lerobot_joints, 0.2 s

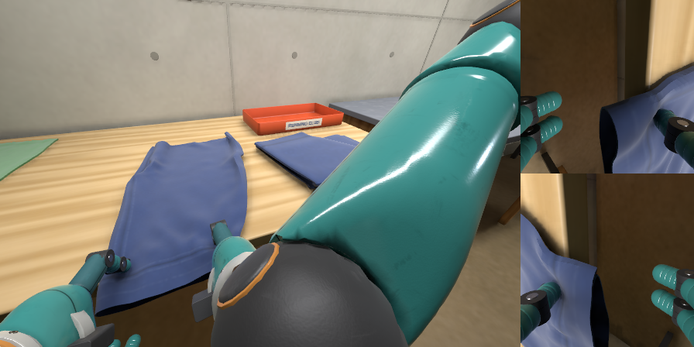R joints 70 32 -101 123 -165 89 114, 367 -43 -11, 64 6 -76, -76 -8 -65, 76, tips 0 -48 145, 12 45 147, -12 45 147. L joints 80 39 -114 128 12 -82 -55, 369 96 -13, 65 -7 -76, 75 -8 65, 76, tips 0 47 145, 12 -45 146, -12 -46 147. Torso joints 487. Base. Head -20 32. Camera 192 -31 265, 80 -29 -53, -34 -94 0
{"right_j1.pos": 70.4, "right_j2.pos": 32.2, "right_j3.pos": -100.8, "right_j4.pos": 123.2, "right_j5.pos": -165.3, "right_j6.pos": 89.0, "right_j7.pos": 113.7, "right_grip.pos": 60, "right_thumb_x.pos": 0.0, "right_thumb_y.pos": -47.6, "right_thumb_z.pos": 145.4, "right_index_x.pos": 11.5, "right_index_y.pos": 45.4, "right_index_z.pos": 146.8, "right_middle_x.pos": -11.5, "right_middle_y.pos": 45.4, "right_middle_z.pos": 147.0, "left_j1.pos": 79.5, "left_j2.pos": 38.7, "left_j3.pos": -114.3, "left_j4.pos": 127.9, "left_j5.pos": 12.1, "left_j6.pos": -82.0, "left_j7.pos": -55.4, "left_grip.pos": 60, "left_thumb_x.pos": 0.0, "left_thumb_y.pos": 47.2, "left_thumb_z.pos": 144.7, "left_index_x.pos": 11.5, "left_index_y.pos": -45.4, "left_index_z.pos": 146.1, "left_middle_x.pos": -11.5, "left_middle_y.pos": -45.8, "left_middle_z.pos": 146.8, "t1.pos": 486.7, "forward.pos": 0.0, "left.pos": 0.0, "turn_left.pos": 0.0, "pan.pos": -20.0, "tilt.pos": 32.0}

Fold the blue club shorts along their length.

{"right_j1.pos": 71.8, "right_j2.pos": 32.0, "right_j3.pos": -101.8, "right_j4.pos": 123.1, "right_j5.pos": -164.5, "right_j6.pos": 88.5, "right_j7.pos": 114.8, "right_grip.pos": 48, "right_thumb_x.pos": 0.0, "right_thumb_y.pos": -40.9, "right_thumb_z.pos": 145.4, "right_index_x.pos": 11.5, "right_index_y.pos": 45.6, "right_index_z.pos": 146.8, "right_middle_x.pos": -11.5, "right_middle_y.pos": 45.5, "right_middle_z.pos": 147.0, "left_j1.pos": 79.6, "left_j2.pos": 38.8, "left_j3.pos": -114.3, "left_j4.pos": 127.9, "left_j5.pos": 12.4, "left_j6.pos": -81.8, "left_j7.pos": -55.5, "left_grip.pos": 48, "left_thumb_x.pos": 0.0, "left_thumb_y.pos": 41.2, "left_thumb_z.pos": 145.7, "left_index_x.pos": 11.5, "left_index_y.pos": -44.9, "left_index_z.pos": 146.0, "left_middle_x.pos": -11.5, "left_middle_y.pos": -45.7, "left_middle_z.pos": 146.6, "t1.pos": 486.1, "forward.pos": 0.2, "left.pos": 0.0, "turn_left.pos": 0.0, "pan.pos": -20.0, "tilt.pos": 32.0}
